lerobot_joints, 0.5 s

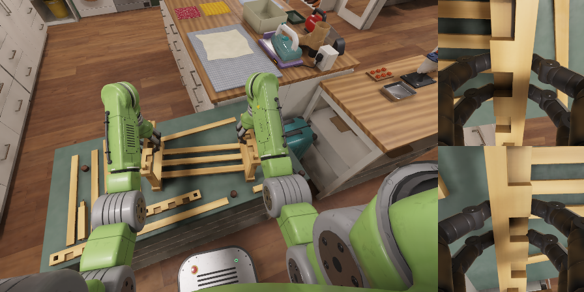R joints 3 -6 65 55 117 151 29, 523 -220 173, 0 0 -100, 9 100 0, 29, tips 18 -22 145, 18 23 146, -18 23 146, -18 -22 145. L joints -2 5 55 54 118 150 26, 555 178 172, 0 0 -100, 8 100 0, 29, tips 19 22 146, 18 -23 145, -18 -23 146, -18 22 146. Torso joints 769. Base. Camera 103 -13 803, 54 -10 -84, -19 -98 0
{"right_j1.pos": 2.9, "right_j2.pos": -5.5, "right_j3.pos": 64.9, "right_j4.pos": 54.8, "right_j5.pos": 117.2, "right_j6.pos": 151.3, "right_j7.pos": 29.1, "right_grip.pos": 23, "right_thumb_x.pos": 18.1, "right_thumb_y.pos": -22.2, "right_thumb_z.pos": 145.5, "right_index_x.pos": 18.4, "right_index_y.pos": 22.9, "right_index_z.pos": 145.9, "right_middle_x.pos": -18.4, "right_middle_y.pos": 22.8, "right_middle_z.pos": 145.9, "right_ring_x.pos": -18.4, "right_ring_y.pos": -22.4, "right_ring_z.pos": 145.4, "left_j1.pos": -2.3, "left_j2.pos": 5.2, "left_j3.pos": 54.6, "left_j4.pos": 54.1, "left_j5.pos": 118.0, "left_j6.pos": 150.4, "left_j7.pos": 25.6, "left_grip.pos": 23, "left_thumb_x.pos": 18.7, "left_thumb_y.pos": 22.4, "left_thumb_z.pos": 145.6, "left_index_x.pos": 18.4, "left_index_y.pos": -22.8, "left_index_z.pos": 145.5, "left_middle_x.pos": -18.4, "left_middle_y.pos": -22.8, "left_middle_z.pos": 145.7, "left_ring_x.pos": -18.4, "left_ring_y.pos": 22.4, "left_ring_z.pos": 145.8, "t1.pos": 769.0, "forward.pos": 0.0, "left.pos": 0.0, "turn_left.pos": 0.0}

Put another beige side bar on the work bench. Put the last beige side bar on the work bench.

{"right_j1.pos": 2.9, "right_j2.pos": -6.9, "right_j3.pos": 70.7, "right_j4.pos": 50.7, "right_j5.pos": 116.5, "right_j6.pos": 152.0, "right_j7.pos": 28.5, "right_grip.pos": 12, "right_thumb_x.pos": 18.1, "right_thumb_y.pos": 6.6, "right_thumb_z.pos": 131.2, "right_index_x.pos": 18.4, "right_index_y.pos": -17.7, "right_index_z.pos": 123.3, "right_middle_x.pos": -18.4, "right_middle_y.pos": -18.7, "right_middle_z.pos": 123.3, "right_ring_x.pos": -18.4, "right_ring_y.pos": 17.7, "right_ring_z.pos": 123.2, "left_j1.pos": -2.2, "left_j2.pos": 5.9, "left_j3.pos": 55.1, "left_j4.pos": 55.1, "left_j5.pos": 113.1, "left_j6.pos": 156.1, "left_j7.pos": 20.7, "left_grip.pos": 12, "left_thumb_x.pos": 18.6, "left_thumb_y.pos": -5.2, "left_thumb_z.pos": 132.7, "left_index_x.pos": 18.4, "left_index_y.pos": 16.7, "left_index_z.pos": 123.7, "left_middle_x.pos": -18.4, "left_middle_y.pos": 17.6, "left_middle_z.pos": 124.0, "left_ring_x.pos": -18.4, "left_ring_y.pos": -17.2, "left_ring_z.pos": 123.9, "t1.pos": 773.4, "forward.pos": 0.0, "left.pos": -0.2, "turn_left.pos": 0.0}
